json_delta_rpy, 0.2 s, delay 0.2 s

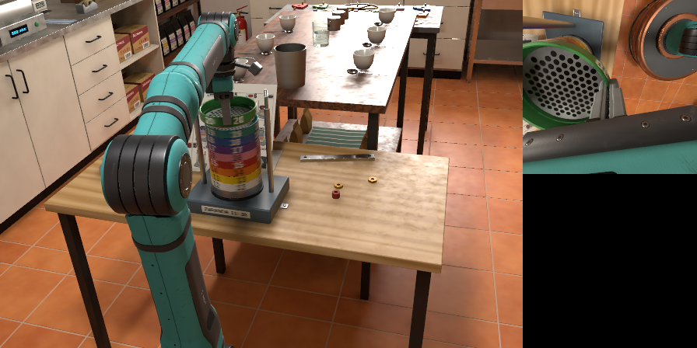R 419 242 333, 0 -1 -100, -71 -71 1, 2. Base. Camera -422 -681 876, 62 61 -49, 67 -74 -6

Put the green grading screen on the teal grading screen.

{"arm": {"position": {"x": 8.8, "y": 7.9, "z": -4.3}, "rotation": {"roll": -0.3, "pitch": -0.2, "yaw": -3.0}, "grip": 0.00}}
